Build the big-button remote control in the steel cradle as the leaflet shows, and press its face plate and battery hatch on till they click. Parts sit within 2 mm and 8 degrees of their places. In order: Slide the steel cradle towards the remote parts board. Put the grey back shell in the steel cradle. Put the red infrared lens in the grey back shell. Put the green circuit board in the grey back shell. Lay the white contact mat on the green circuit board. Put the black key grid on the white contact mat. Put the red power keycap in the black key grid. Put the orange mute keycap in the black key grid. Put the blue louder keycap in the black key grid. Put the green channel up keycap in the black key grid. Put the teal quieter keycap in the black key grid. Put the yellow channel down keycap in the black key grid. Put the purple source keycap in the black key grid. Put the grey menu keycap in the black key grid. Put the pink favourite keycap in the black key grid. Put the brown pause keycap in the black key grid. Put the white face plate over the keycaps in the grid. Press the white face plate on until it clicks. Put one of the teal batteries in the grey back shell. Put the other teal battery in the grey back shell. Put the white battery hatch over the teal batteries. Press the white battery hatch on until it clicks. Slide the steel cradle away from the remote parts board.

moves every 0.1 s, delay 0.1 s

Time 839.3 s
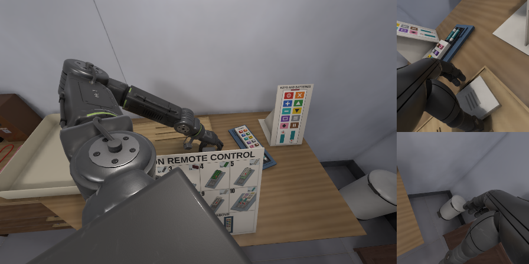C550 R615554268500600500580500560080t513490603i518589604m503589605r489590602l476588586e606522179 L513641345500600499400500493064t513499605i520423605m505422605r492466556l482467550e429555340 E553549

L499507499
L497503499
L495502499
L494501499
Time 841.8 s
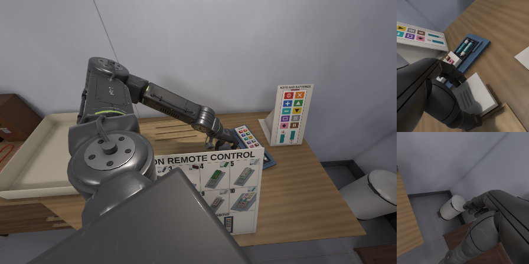C550 R615554268500600500580500560080t513490603i518589604m503589605r489590602l476588586e606522179 L531634343499600499402499482053t513495605i520429605m505428605r492467549l482467544e439556346 E553549

L575497491501488499500
L573498491501488499500
L569499491501489499500
L555502493501491499500
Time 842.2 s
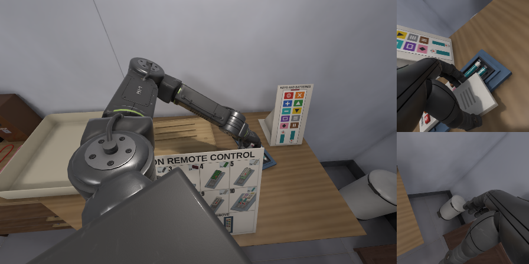C550 R615554268500600500580500560080t513490603i518589604m503589605r489590602l476588586e605522179 L554634341499600500405499470053t513494605i520429605m505428605r491466548l482466543e462559352 E553549

L540505494500494499500
L523506496
L510504498500498500500
hold
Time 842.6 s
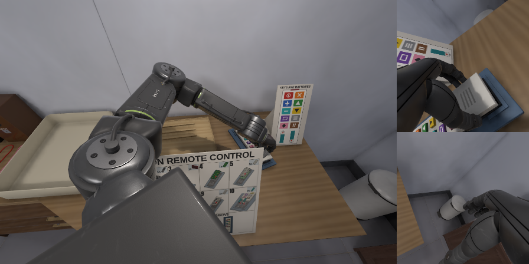C550 R615554268500600500580500560080t513490603i518589604m503589605r489590602l476588586e605522179 L566635340500600500407500463053t513494605i520429605m505428605r491466548l482466543e477563352 E553549

hold
hold
L500502500500500499500
L501504500500499498500
L501507500
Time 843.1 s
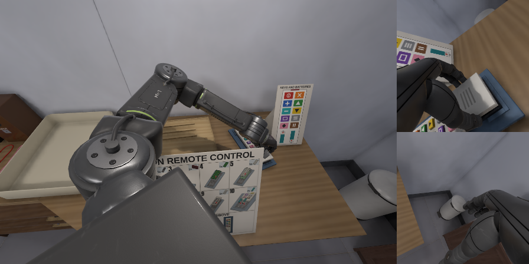C550 R615554268500600500580500560080t513490603i518589604m503589605r489590602l476588586e605522179 L567636340500600500407500463053t513494605i520429605m505428605r491466548l482466543e478564352 E553549

L500510500
L500511500500499499500
L499510501t501487500i500506500m500506500r500499500l500499500e504503499
L499507500t500496500i500502500m500502500
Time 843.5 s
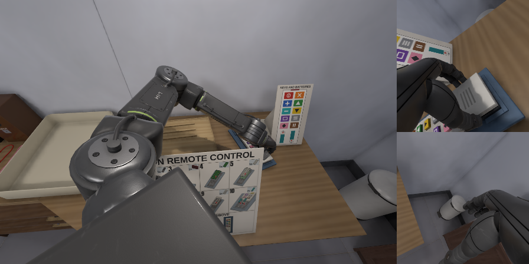C550 R615554268500600500580500560080t513490603i518589604m503589605r489590602l476588586e605522179 L567638340501600500408501462053t513494605i520429605m505428605r491466548l482466543e478565352 E553549

L499504500t500501500i500499500m500499500r500501500l500501500
Lt500501500i500499500r500501500l500501500
Lt500502500i500498500m500498500
Lt500502500i500497500m500498500
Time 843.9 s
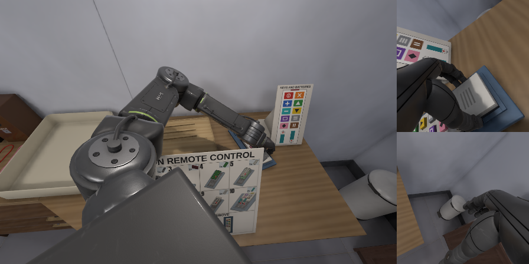C550 R615554268500600500580500560080t513490603i518589604m503589605r489590602l476588586e605522179 L568640340502600500408501461057t512497605i520427605m506427605r492466548l482466543e479566352 E553549

Lt500505500i500494500m500494500r500500501l501500501
Lt500504500i500494500r500501502l501501502
Lr500500504l501501504
hold
Lr500500502
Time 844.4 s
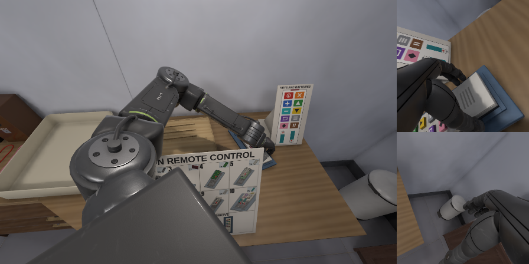C550 R615554268500600500580500560080t513490603i518589604m503589605r489590602l476588586e605522179 L567640340502600500408501461068t512501605i520421605m506421605r492467550l482467545e479566352 E553549

L499497499r500500502l500500501
L499493499l500500502
L499490499500501501500t500495500i500505500m500505500r500500503l500500503
L499490500t500490500i500510500
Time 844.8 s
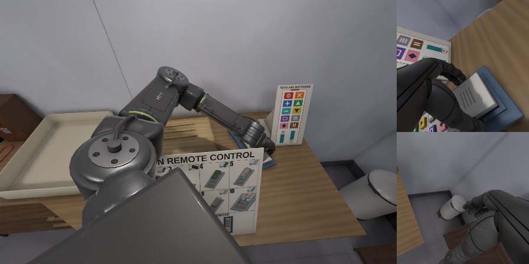C550 R615554268500600500580500560080t513490603i518589604m503589605r489590602l476588586e605522179 L567640340502600500408501461068t512501605i520420605m506421605r492467553l482467548e479565352 E553549

L499493499500502502500t500494500i500504500m500505500
L499497499t500496500i500504500m500505500
L500501499i500501500m500501500
L500503499t500493500i499504500m500503500r500499499l500500499
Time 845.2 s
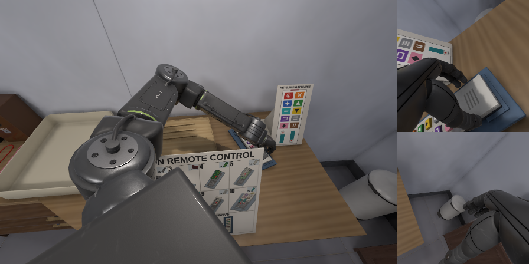C550 R615554268500600500580500560080t513490603i518589604m503589605r489590602l476588586e605522179 L567638340500600500407500463055t513494605i520427606m506427605r492467555l482467550e479564352 E553549

L500504499t500501500i500499500m500501500r500499500l500499500
L499504500t500494500i500503500m500505500l500500499
L499504500t501494500i500503500r500500499l500500498
Li500504500r500500498
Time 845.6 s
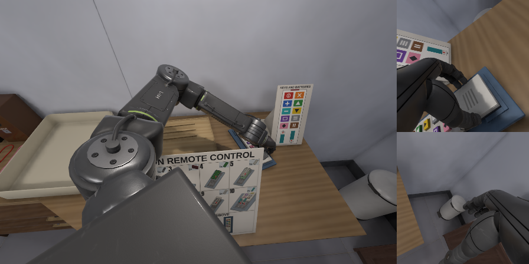C550 R615554268500600500580500560080t513490603i518589604m503589605r489590602l476588586e605522179 L567639340500600500407500463050t512492605i520429606m506429605r492466555l482467550e479564352 E553549

L499502500t501495500i500502500m500502500
L499498500t500501500i500498500m500498500r500501500l501500500
L498497500t500507500i500493500m500493500r500500502l501500501
L498498502t500509500i500492500m500492500
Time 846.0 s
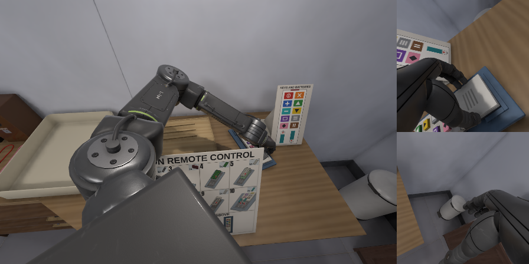C550 R615554268500600500580500560080t513490603i518589604m503589605r489590602l476588586e605522179 L567638340500600500407500463051t512492605i520429606m506429605r492466554l482467548e479564352 E553549

L498501503t500509500l500500501
L498505503t500504500r500500501l500500501
L498508503t500494500i500506500m500505500
Lt500489500i500510500m500510500
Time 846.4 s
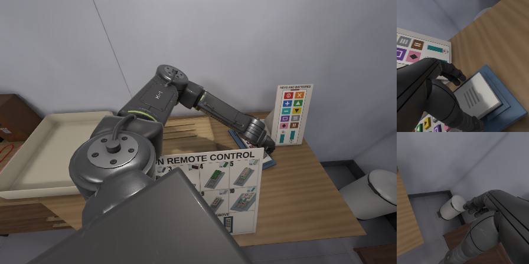C550 R615554268500600500580500560080t513490603i518589604m503589605r489590602l476588586e605522179 L567639341500600500407499463066t512500605i520422606m506422605r492466555l482467550e479564352 E553549

Lt500493500i500505500m500503500
Lm500501500r500500499
L499499499t501490500i499503500m500504499r500500498l500500498
L499498499t501483499i499507500m499508499
L499497499r500500497l501500498
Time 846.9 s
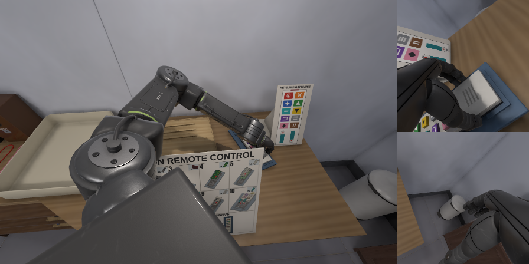C550 R615554268500600500580500560080t513490603i518589604m503589605r489590602l476588586e605522179 L567640342500600500407500463055t513494605i520427606m506427605r492466554l482467549e479565352 E553549

Lt501482498i500510499m500510498l501500498
L499496499t501482498r500500498
Lr500500498l500500498
Lr500500498l500500498
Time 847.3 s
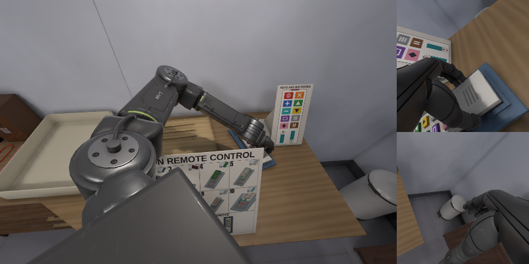C550 R615554268500600500580500560080t513490603i518589604m503589605r489590602l476588586e605522178 L567640342500600500407499463053t512494605i520428605m506428605r492466552l483467547e478565352 E553549

hold
L500499499i499509500r500500498l500499498
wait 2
L500500499r500499499l500499499
L500501499501500499500
L500502499
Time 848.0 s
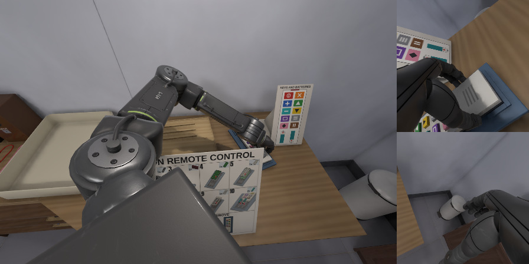C550 R615554268500600500580500560080t513490603i518589604m503589605r489590602l476588586e605522178 L567640342500600500407499463053t512494605i520428605m506428605r492466549l482466544e478565352 E553549

L500502499t501486499i500507500m500507499
L500502499t500495500i500502500m500502500
L500500499t500501500i500499500m500499500
L499493499t500501500i500498500m500498500
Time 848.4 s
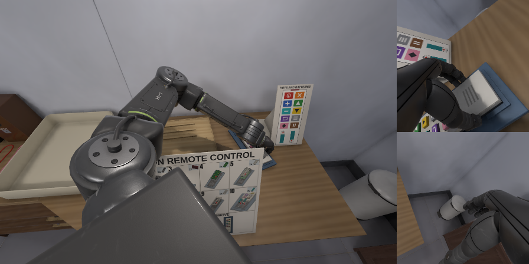C550 R615554268500600500580500560080t513490603i518589604m503589605r489590602l476588586e605522178 L567640342500600500407500463054t512494605i520428605m506428605r492465548l482466543e478565352 E553549

L499485499t500501500i500498500m500498500
L499476499t500502500i500497500m500497500
L499471500t500505500i500494500m500494500r500501501l500500501e497483503
L499477500r500500503
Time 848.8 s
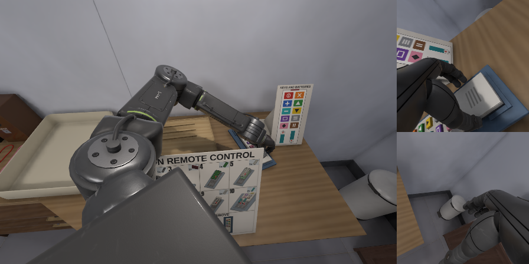C550 R615554268500600500580500560080t513490603i518589604m503589605r489590602l476588586e605522178 L567637342500600500407501463058t512496604i520426605m506425605r492465548l482466543e477564352 E553549

L499486500r500501503l500501504
Ll500501503
Lr499499503
Lr500500504l501501503
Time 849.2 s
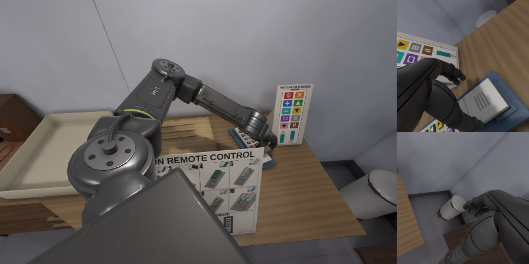C550 R615554268500600500580500560080t513490603i518589604m503589605r489590602l476588586e605522179 L567631342501600500407501463068t512501604i520421605m506420605r492467551l482466547e477560353 E553549

L500499499r500499503
L499499500t501497500i500502500m500503500r500500502l500500503
L496499508t501495500i500504500m500505500
L491499519500499500500i500504500m500505500l500500501
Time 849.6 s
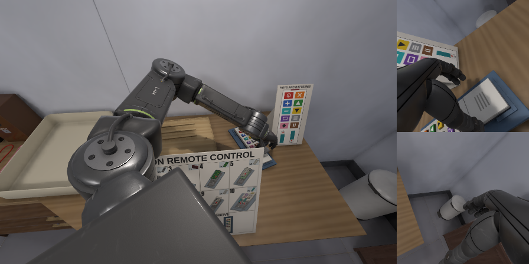C550 R615554268500600500580500560080t513490603i518589604m503589605r489590602l476588586e605522179 L567631342500600500407501463065t512500605i520421605m506422605r492466555l482467550e476560353 E553549

L483500535500498500500t500499500i500501500m499500500
L477500549500497499500t500494500i500502500m500503500l500500499
L472500560501496499500t500498500m500502500l501500500
L469500566501496499500t500495500i500502500m500503500
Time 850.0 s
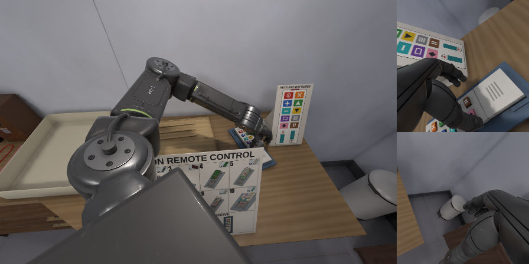C550 R615554268500600500580500560080t513490603i518589604m503589605r489590602l476588586e605522179 L563632350500600500408500462059t513496605i520424605m505424605r492466555l482467550e472559353 E553549

L468500569501496499500t500501500m500501500l500500501e477491499
L468501570501496499500e483492499
L469503568501496499500m500499500e489494499
L472506562501496499500e494499499
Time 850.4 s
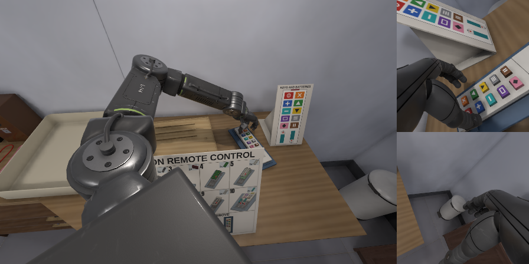C550 R615554268500600500580500560080t513490603i518589604m503589605r489590602l476588586e605522178 L554632371501600501409501458055t513494605i520426605m505427605r492466555l482467550e464557353 E553549

L479513546501496499500e502504500
L486518528l500500499e506507500
L493516512
hold
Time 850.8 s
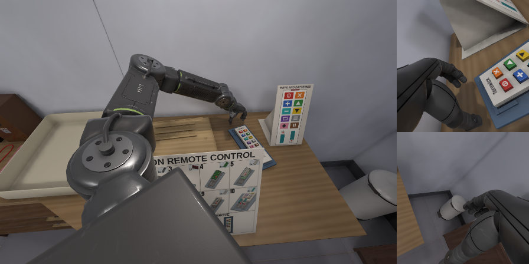C550 R615554268500600500580500560080t513490603i518589604m503589605r489590602l476588586e606522178 L547636387502600501411502455056t513495605i520426605m505426605r492466555l482467550e463557352 E553549

hold
hold
L500499499
hold
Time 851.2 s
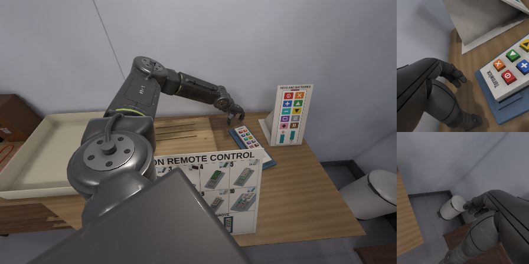C550 R615554268500600500580500560080t513490603i518589604m503589605r489590602l476588586e606522178 L546638389502600501411503454056t513495605i520426605m505426605r492466555l482467550e464559352 E553549

L500500499
L500505499
L500511499500501500500
L500515499
L500517499
L500514497
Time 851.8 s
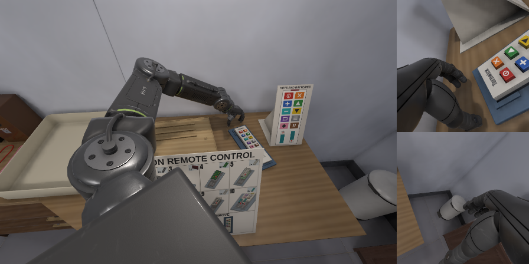C550 R615554268500600500580500560080t513490603i518589604m503589605r489590602l476588586e606522178 L546641389502600501411503455056t513495605i520426605m505426605r492466555l482467550e465560352 E553549

L501509495
L502505492500500500500
L503501490
L505500488
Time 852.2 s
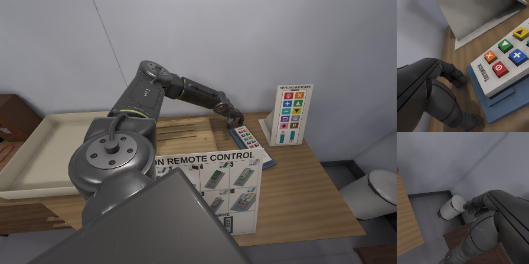C550 R615554268500600500580500560080t513490603i518589604m503589605r489590602l476588586e605522178 L547645388502600501411503455056t513495605i520426605m505426605r492466555l482467550e467562352 E553549

L506499486
L508499481
L510499475
L513499470t505501500i503501500
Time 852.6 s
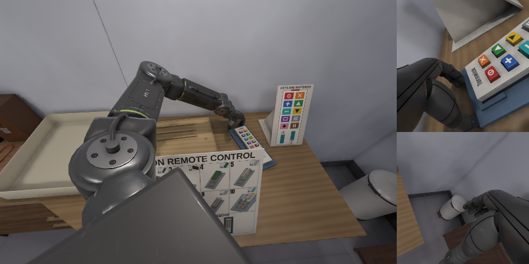C550 R615554268500600500580500560080t513490603i518589604m503589605r489590602l476588586e606522178 L548645385502600501411502454056t509494604i517426605m505426605r492466555l482467550e467562352 E553549

L515499467t508502500i505502500
L516499465t510502501i506502500
L516499465t511502501i506502500e507503500
L515499466t512502501i506502500
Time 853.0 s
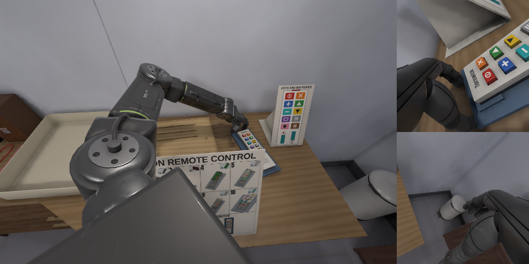C550 R615554267500600500580500560080t513490603i518589604m503589605r489590602l476588586e606522177 L552645377502600502411502454056t506494604i516426605m505426605r492466555l482467550e467564351 E553549

L515499467t513502500i507502500
L516499467499502500500t515502500
L515498467t515501500
L516498467500502500500i506502500
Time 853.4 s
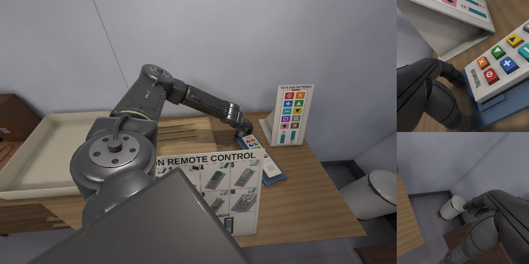C550 R615554267500600500580500560080t513490603i518589604m503589605r489590602l476588586e606522177 L555645370502600501411502454057t508495604i519426605m505426605r492466555l482467550e468564351 E553549

L516499467t515500501i505502501
L514499470i505501501
L512498473499502499500t514499500
L509499480t514498500
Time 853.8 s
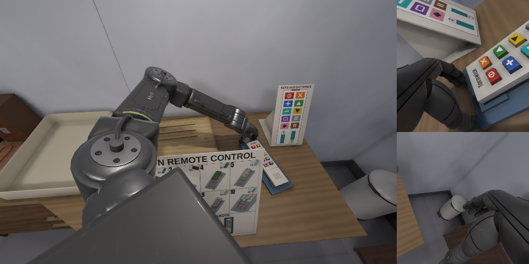C550 R615554267500600500580500560080t513490603i518589604m503589605r489590602l476588586e606522177 L559645362501600502411502455057t511497604i521428606m505426605r492466555l482467550e471566351 E553549

L506499485t505496500i500502500m500502500
Lt502489500i499505500m500506500r500500498l501500499
Lt501484499i498507499m500508499l501500498
L502499494500500500500t503488500i500505500m500505500r500500498
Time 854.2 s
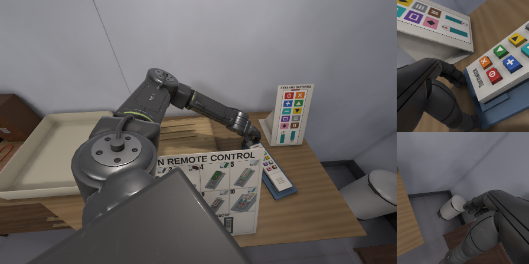C550 R615554267500600500580500560080t513490603i518589604m503589605r489590602l476588586e606522178 L560645359502600501410502456050t510492604i519428606m505429605r492466554l482467549e472567351 E553549

L501499495t503496500i501503500m499500500r500500498l501500498
Lt503503500i502501500m500497500r500500498l500500498
L501499495t503506500i502500500m500496500r500500498
L503499491t503506501i502499500l500499499
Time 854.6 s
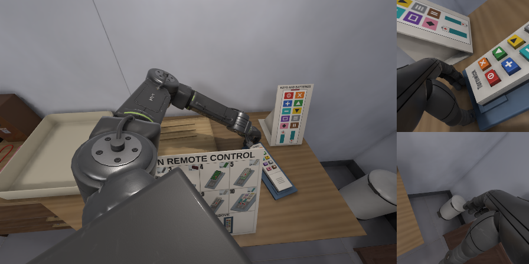C550 R615554268500600500580500560080t513490603i518589604m503589605r489590602l476588586e605522178 L560645359502600501410502456042t509485604i518429605m505431605r492466552l483467547e471567351 E553549

L506499486500501500500t503506501m500498501
L509499481499502500500t504506501m500498501r500499501l500500501
L512499477499503500500i503499500
L515499474499504500500m500499500r500500502l500501502
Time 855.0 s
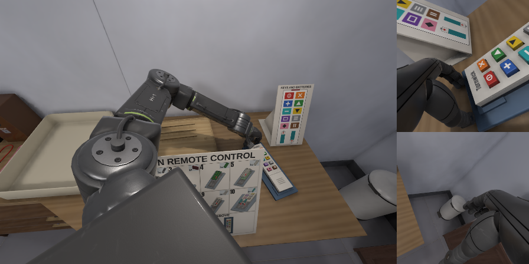C550 R615554268500600500580500560080t513490603i518589604m503589605r489590602l476588586e606522177 L562645357502600501410502456048t507488604i516429605m505428606r492466552l482467546e473567351 E553549

L518499473500505500500t506505500
L519499474500505500500e519501499
L519499477500505500500r500500501l500500501
L520498478499506499500
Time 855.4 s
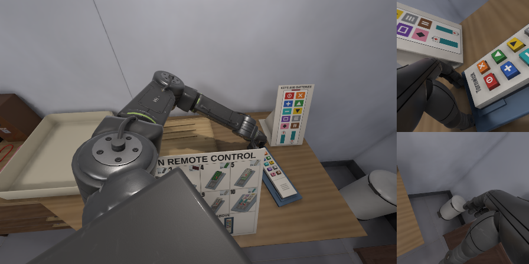C550 R615554267500600500580500560080t513490603i518589604m503589605r489590602l476588586e606522177 L566645351501600501409502459050t505491604i515429605m505427605r492466553l482467548e478568350 E553549

L520498479499506499500i505497500r500500501
L519499480500506499500t508502501
L517499482500506500500
L513499485
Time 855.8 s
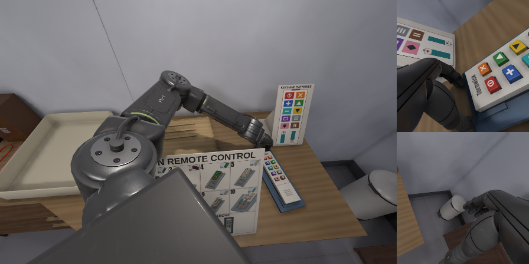C550 R615553267500600500580500560080t513490603i518589604m503589605r489590602l476588586e606522177 L571645348502600501407502463052t504493603i516430605m505427605r492466554l482467549e481568350 E553549

hold
hold
hold
Li503498500
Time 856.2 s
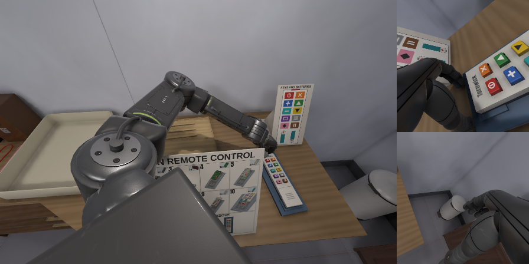C550 R615554268500600500580500560080t513490603i518589604m503589605r489590602l476588586e606522178 L573645346502600501406502466053t504494604i517429605m505427605r492466554l482467549e484568350 E553549

hold
hold
L503499493
L506499492500502499500
L508499491500503499500
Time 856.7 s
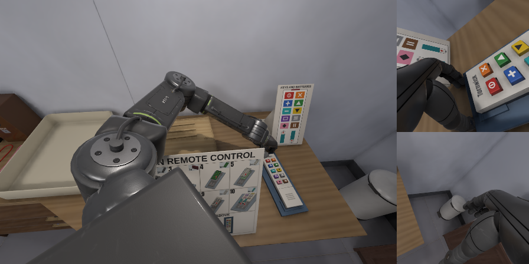C550 R615553268500600500580500560080t513490603i518589604m503589605r489590602l476588586e606522178 L574645346502600501406502466053t504494604i517428605m505427605r492466554l482467549e484568350 E553549

L509499491500504500500
L510499490499504500500
L510499490499504500500
hold
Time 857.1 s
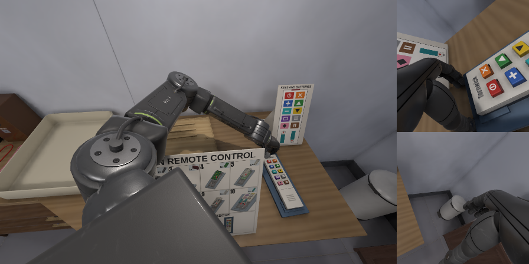C550 R615553268500600500580500560080t513490603i518589604m503589605r489590602l476588586e606522178 L576645345502600501405502469055t504495604i517429605m505427605r492466554l482467549e486568349 E553549

hold
hold
hold
L500498498500501500500
L497496501
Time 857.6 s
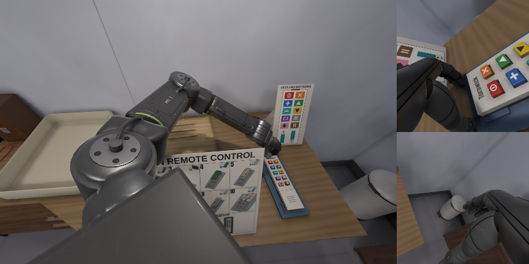C550 R615554268500600500580500560080t513490603i518589604m503589605r489590602l476588586e606522178 L577645344502600501404502471055t504496604i517429605m505427605r492466554l482467549e487568349 E553549

L495485502
L491473503t507499501
L479463506t505503501i501497501m500497500r500500501l501500501
L465460511500499500500t502509501i500493501m500491500
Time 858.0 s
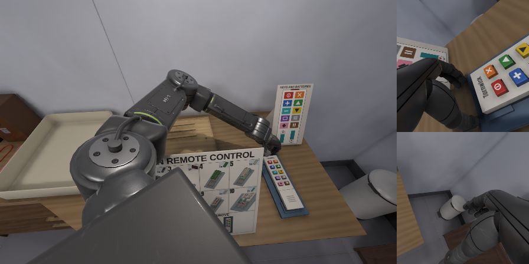C550 R615554268500600500580500560080t513490603i518589604m503589605r489590602l476588586e605522178 L575642345502600501404502471055t510494604i520427605m505427605r492466554l482467549e485567350 E553549

L449465517500498500500t501512500i500490500m500488500l500500501e448476506
L438471521500497501500i500491499e437478502
L431476522499497501500e432480497
L429478522499497501500e431482492
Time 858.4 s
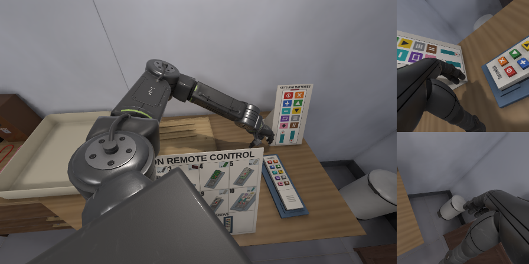C550 R615554268500600500580500560080t513490603i518589604m503589605r489590602l476588586e605522178 L560630351502600501405502469078t513506605i520416605m505415606r492466555l482467550e465559352 E553549

L428479521499497501500t500501500
L429479520499497502500
L431479519499497502500
L435480518499497501500
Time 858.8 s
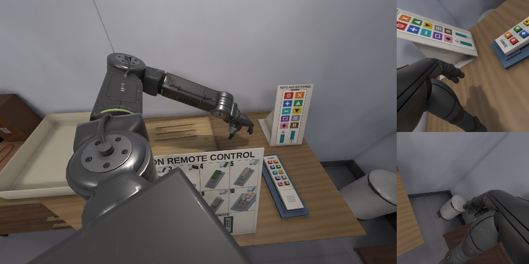C550 R615554268500600500580500560080t513490603i518589604m503589605r489590602l476588586e605522178 L542624357501600501406502467080t513507604i520414605m505415605r492466555l482467550e448555349 E553549

L445484515
L458488511500498501500
L474493506
L487496503500499501500
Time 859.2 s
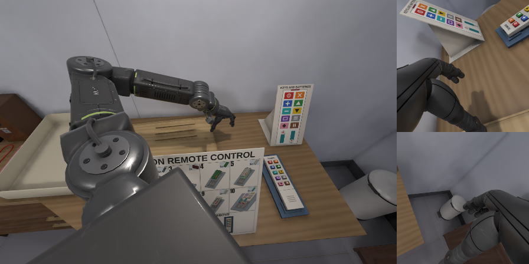C550 R615554268500600500580500560080t513490603i518589604m503589605r489590602l476588586e606522179 L524619362501600500407501464080t513507604i520414605m505415605r492466555l482467550e431553342 E553549

hold
hold
hold
hold
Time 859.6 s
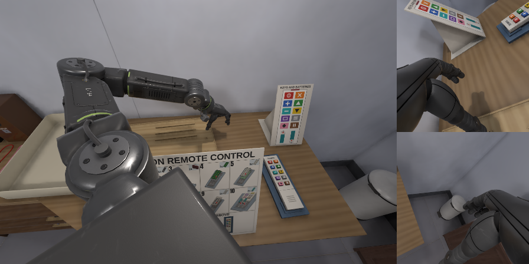C550 R615554268500600500580500560080t513490603i518589604m503589605r489590602l476588586e606522179 L521618363500600500407500463080t513507604i520414605m505415605r492466555l482467550e429553340 E553549

hold
hold
hold
hold
